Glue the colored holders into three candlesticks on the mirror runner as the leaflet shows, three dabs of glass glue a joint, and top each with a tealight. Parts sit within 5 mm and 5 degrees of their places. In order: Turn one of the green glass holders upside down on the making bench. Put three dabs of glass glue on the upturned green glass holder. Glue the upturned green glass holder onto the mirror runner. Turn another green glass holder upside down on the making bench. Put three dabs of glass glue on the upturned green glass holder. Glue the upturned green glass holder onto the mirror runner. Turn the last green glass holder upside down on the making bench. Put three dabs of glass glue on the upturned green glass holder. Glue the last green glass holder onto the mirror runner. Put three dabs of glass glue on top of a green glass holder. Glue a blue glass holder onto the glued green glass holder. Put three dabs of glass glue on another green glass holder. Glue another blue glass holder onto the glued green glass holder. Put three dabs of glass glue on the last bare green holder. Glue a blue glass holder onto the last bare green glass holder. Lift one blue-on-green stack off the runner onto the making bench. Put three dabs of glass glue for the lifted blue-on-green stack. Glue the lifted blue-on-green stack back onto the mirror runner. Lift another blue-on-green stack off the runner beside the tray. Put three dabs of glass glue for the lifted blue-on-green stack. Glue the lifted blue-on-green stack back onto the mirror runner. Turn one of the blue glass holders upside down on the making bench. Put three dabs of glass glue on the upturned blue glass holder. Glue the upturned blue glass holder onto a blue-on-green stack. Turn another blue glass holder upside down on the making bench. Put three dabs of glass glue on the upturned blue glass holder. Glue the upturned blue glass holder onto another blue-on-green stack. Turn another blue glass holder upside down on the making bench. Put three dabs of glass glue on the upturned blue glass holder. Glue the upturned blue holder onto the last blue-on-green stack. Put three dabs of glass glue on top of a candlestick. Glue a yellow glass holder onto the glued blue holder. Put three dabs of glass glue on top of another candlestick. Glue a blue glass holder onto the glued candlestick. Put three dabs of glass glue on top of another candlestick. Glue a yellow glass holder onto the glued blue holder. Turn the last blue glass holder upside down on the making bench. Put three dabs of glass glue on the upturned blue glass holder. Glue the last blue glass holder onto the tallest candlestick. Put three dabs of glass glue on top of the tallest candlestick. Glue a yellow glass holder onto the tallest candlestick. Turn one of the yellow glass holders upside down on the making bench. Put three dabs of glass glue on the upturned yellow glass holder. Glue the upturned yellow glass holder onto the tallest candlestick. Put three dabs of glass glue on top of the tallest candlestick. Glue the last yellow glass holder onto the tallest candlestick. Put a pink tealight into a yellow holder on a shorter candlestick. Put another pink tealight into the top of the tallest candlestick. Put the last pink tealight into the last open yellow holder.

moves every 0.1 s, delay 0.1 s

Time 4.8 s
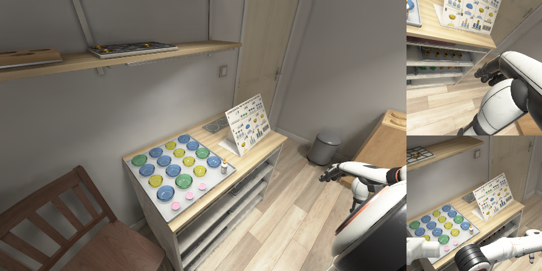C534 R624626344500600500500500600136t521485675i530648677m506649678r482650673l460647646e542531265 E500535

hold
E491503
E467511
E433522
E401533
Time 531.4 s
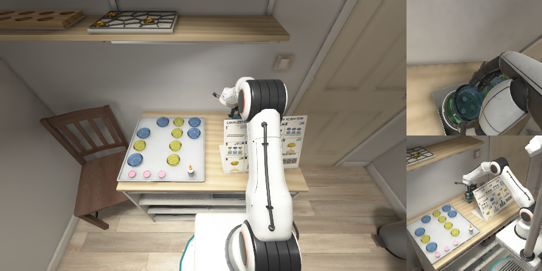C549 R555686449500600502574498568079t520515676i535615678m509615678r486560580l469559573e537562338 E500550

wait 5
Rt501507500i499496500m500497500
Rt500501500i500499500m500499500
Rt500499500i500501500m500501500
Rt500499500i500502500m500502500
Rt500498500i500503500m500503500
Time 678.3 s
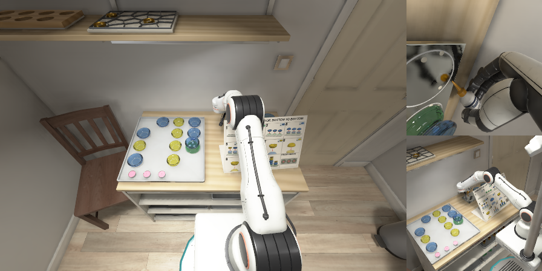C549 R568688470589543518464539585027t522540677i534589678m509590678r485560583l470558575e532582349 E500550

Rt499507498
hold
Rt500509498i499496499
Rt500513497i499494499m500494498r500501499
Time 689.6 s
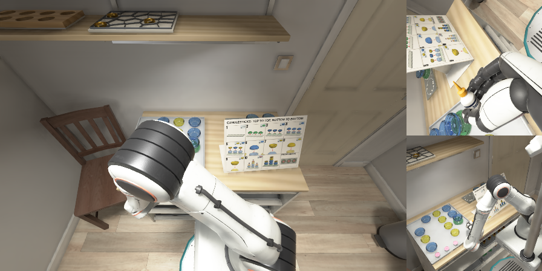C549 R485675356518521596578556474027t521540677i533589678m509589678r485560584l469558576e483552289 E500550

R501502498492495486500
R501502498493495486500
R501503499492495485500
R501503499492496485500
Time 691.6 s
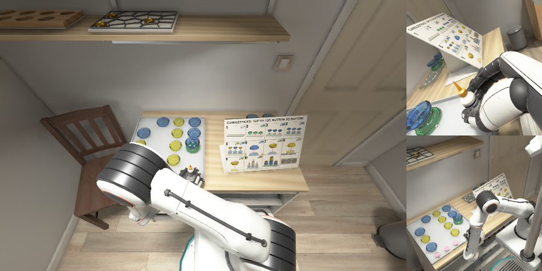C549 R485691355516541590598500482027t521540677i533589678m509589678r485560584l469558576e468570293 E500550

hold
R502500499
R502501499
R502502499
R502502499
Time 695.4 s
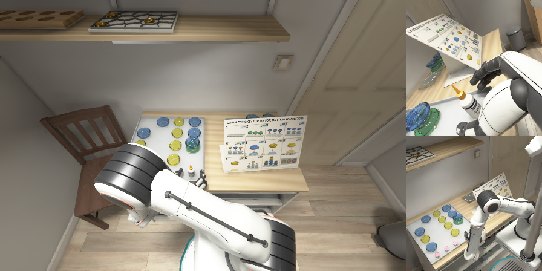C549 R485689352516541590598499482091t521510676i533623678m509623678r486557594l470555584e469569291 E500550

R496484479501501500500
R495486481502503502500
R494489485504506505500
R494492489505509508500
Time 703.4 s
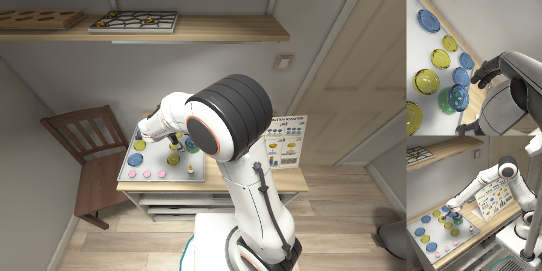C549 R477667391533594502513493599097t521507676i533625678m509625678r486557594l470555584e510539299 E500550

R510502509502515508500
R510502509502515508500
R510502509502515508500
R510501509502514508500
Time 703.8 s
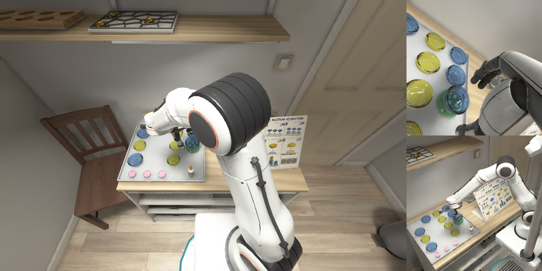C549 R480668395521598499536493593097t521507676i533625678m509625678r486557594l470555584e510540302 E500550

R510501509502515508500
R510502509502515507500
R510503509502515507500
R510504507502514507500
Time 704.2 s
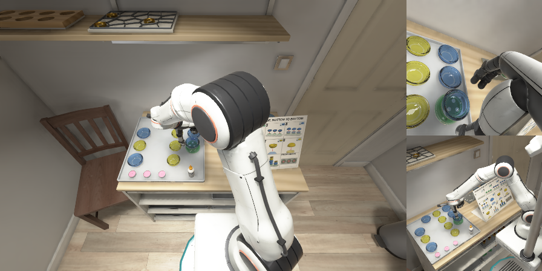C549 R483669399509600498557497582097t521507676i533625678m509625678r486557594l470555584e511541306 E500550

R509506506502512506500
R507510504502509504500
R505514502501505502500
R503515501
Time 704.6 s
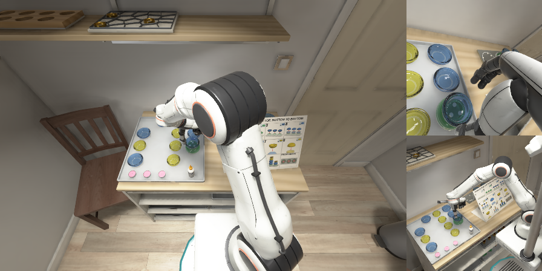C549 R486674402500600500570500572097t521507676i533625678m509625678r486557594l470555584e511543309 E500550

R502513500
R501510498
R501505498
R501501499
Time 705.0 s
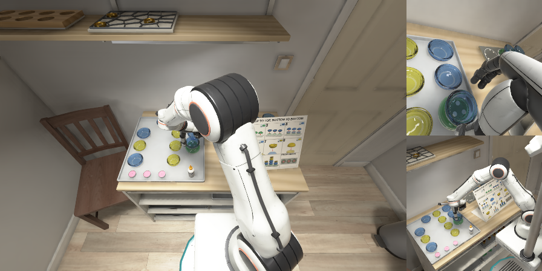C549 R486679402500600500570500571097t521507676i533625678m509625678r486557594l470555584e510545312 E500550

hold
R501500499500501501500
hold
R501499499500500500500
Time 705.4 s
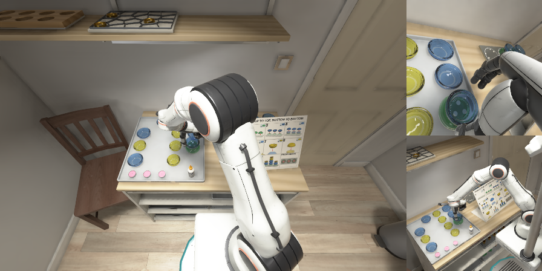C549 R486680402499600500571501571097t521507676i533625678m509625678r486557594l470555584e509546312 E500550

R501499499
R500502499
R499507498
R499511498
R499513498
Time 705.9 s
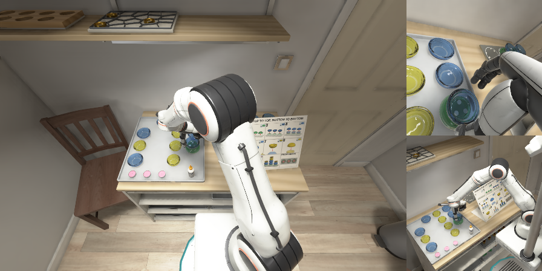C549 R486681402500600500571500571097t521507676i533625678m509625678r486557594l470555584e509546313 E500550

R500511498501499500500
R500509498
R500505499500500500500
R501503500
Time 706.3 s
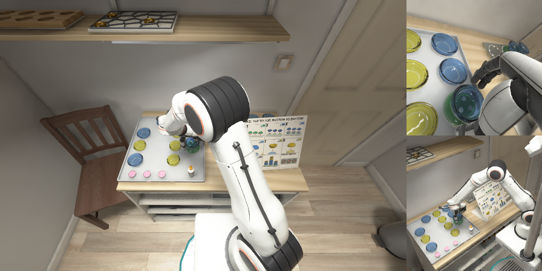C549 R485687402500600500570500571097t521507676i533625678m509625678r486557594l470555584e507549315 E500550

hold
hold
hold
hold
hold
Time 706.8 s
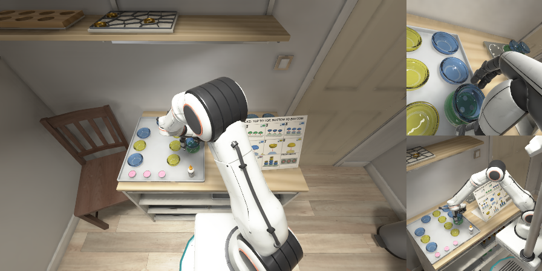C549 R485688402500600500570500571097t521507676i533625678m509625678r486557594l470555584e506549316 E500550

R501499498
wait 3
Rt500508500i500495500m500495500
hold
Rt500507500i500495500m500495500
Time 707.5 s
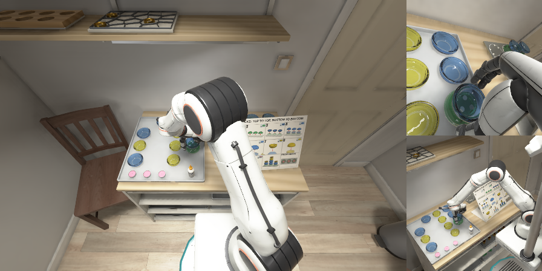C549 R485688401500600500570500571094t521509676i533624678m509624678r486557594l470555584e506549316 E500550

Rt500505500i500495500m500495500
Rt500504500i500495500m500495500
Rt500499500i500501500m500495500
Rt500504500i500498500m500499499
Rt500511500i500495500m500496499r500500497l500501497
Rt501518499i499491500m500493499r500500496l501501496
Rt501518499m500492499r500500496
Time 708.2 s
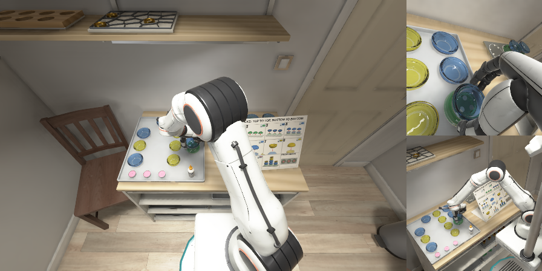C549 R485688401500600500570500571080t521517676i534619678m509618678r486557593l470555584e506549316 E500550

Rt501518498i499490499m500491498r500500496l501501496
Rr500501496
Rr500501496l501501497
Rm500491499r500501496l500501497
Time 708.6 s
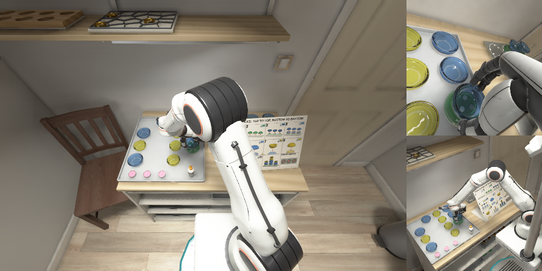C549 R485688401500600500570500571078t521518677i533618678m509617678r486557587l470557578e506549316 E500550

hold
Rr500501496l500501497
R500498499
R500496499r500501497l500501497
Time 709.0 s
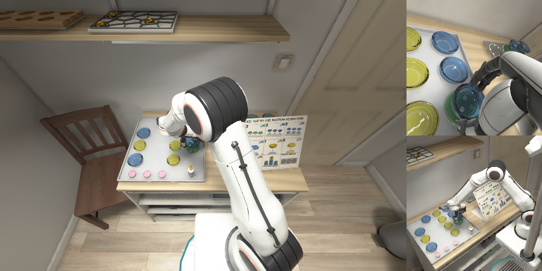C549 R485688401500600500570500571078t521518677i533618678m509617678r486558583l470558575e506549316 E500550

R501493499
R501489499r499502498
R501485499
R501481500
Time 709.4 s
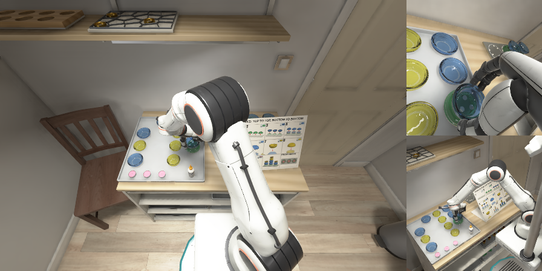C549 R485686401500600500570500571078t521518677i533618678m509617678r486560580l469559572e507548315 E500550

R502479501
R506481505
R511484513500499500500
R518489523500498500500
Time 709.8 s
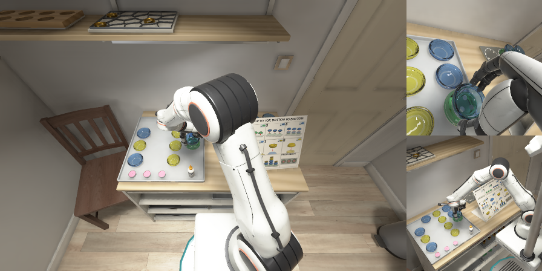C549 R486678402500600500570500571078t521518677i534618678m509617678r485560580l469559572e510545312 E500550

R522491531
R525493534500498500500
R526494533501498500500
R527494532501498500500
